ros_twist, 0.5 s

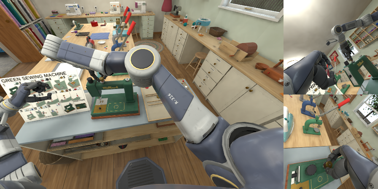R 569 129 270, 0 0 -100, 70 -71 0, 17, tips 14 27 124, 24 58 125, 6 60 126, -10 43 56, -22 42 51. L 515 364 273, 46 -79 -41, -23 34 -91, 12, tips 17 -28 106, 17 -66 108, 6 -43 74, -10 -40 66, -21 -39 59. Base. Head -11 50. Camera 110 -13 623, 63 -13 -76, -20 -98 0

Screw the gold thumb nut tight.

right_twist: {linear: {x: -0.001, y: 0.000, z: 0.000}, angular: {x: 0.00, y: 0.00, z: -0.08}}
right_gripper: {position: 0.020}
right_thumb: {thumb_x: -0.004, thumb_y: -0.050, thumb_z: 0.014}
right_index: {index_x: 0.005, index_y: 0.024, index_z: 0.008}
right_middle: {middle_x: 0.001, middle_y: 0.032, middle_z: 0.014}
right_ring: {ring_x: 0.000, ring_y: 0.000, ring_z: 0.000}
right_little: {little_x: 0.000, little_y: 0.000, little_z: 0.000}
left_twist: {linear: {x: 0.000, y: 0.000, z: 0.000}, angular: {x: 0.00, y: 0.00, z: 0.00}}
left_gripper: {position: 0.012}
left_thumb: {thumb_x: 0.000, thumb_y: 0.000, thumb_z: 0.000}
left_index: {index_x: 0.000, index_y: 0.000, index_z: 0.000}
left_middle: {middle_x: 0.000, middle_y: 0.000, middle_z: 0.000}
left_ring: {ring_x: 0.000, ring_y: 0.000, ring_z: 0.000}
left_little: {little_x: 0.000, little_y: 0.000, little_z: 0.000}
cmd_vel: {linear: {x: 0.000, y: 0.000}, angular: {z: 0.000}}
head: {pan: 0.00, tilt: 0.00}
